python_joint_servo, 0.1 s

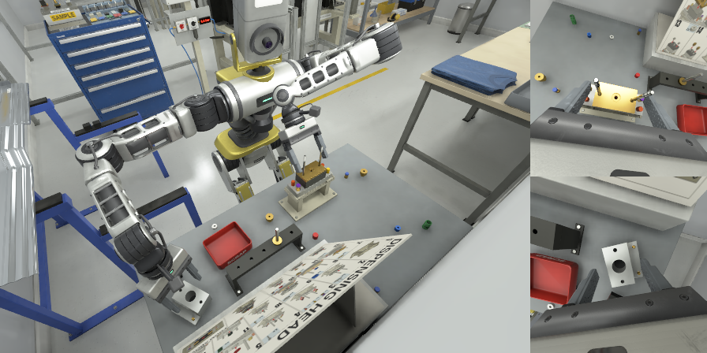R joints 100 88 -104 93 -84 73 -25, 413 -489 73, 23 13 -97, 48 -88 0, 74. L joints 122 5 -99 130 -103 89 127, 333 -17 182, 67 0 -74, 0 -100 0, 94. Torso joints 338. Base. Camera 722 -428 714, -58 36 -73, 57 82 -5
right.servo_j([1.746, 1.544, -1.807, 1.629, -1.459, 1.274, -0.432])
right.gripper.move(0.074)
left.servo_j([2.137, 0.081, -1.725, 2.273, -1.806, 1.548, 2.208])
left.gripper.move(0.094)
torso.move(0.338)
base.move(0.000, 0.000, 0.000)

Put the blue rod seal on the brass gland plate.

right.servo_j([1.746, 1.543, -1.806, 1.628, -1.458, 1.274, -0.432])
left.servo_j([2.189, 0.162, -1.638, 2.221, -1.712, 1.567, 2.064])
